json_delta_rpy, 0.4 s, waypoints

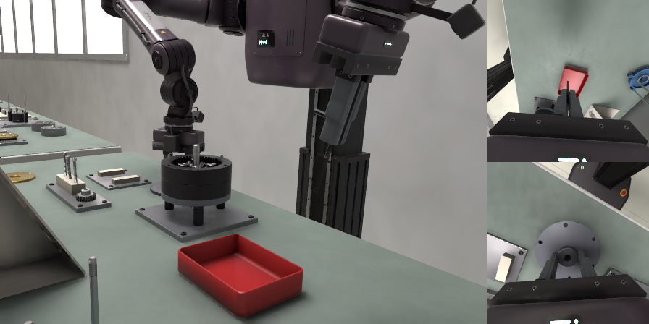R 330 -106 21, 0 0 -100, -51 86 0, 38. L 460 428 222, 4 -26 -97, 99 14 0, 5. Base. Camera 855 725 293, -64 -74 -22, -76 65 4

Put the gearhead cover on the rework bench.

{"right": {"position": {"x": -0.8, "y": 0.4, "z": -0.4}, "rotation": {"roll": 0.1, "pitch": 0.1, "yaw": -0.1}, "grip": 0.44}, "left": {"position": {"x": -0.4, "y": 0.1, "z": -0.4}, "rotation": {"roll": 0.3, "pitch": 0.0, "yaw": -0.2}, "grip": 0.00}, "base": {"forward": 0.2, "left": 0.2, "turn_left": 0.0}}
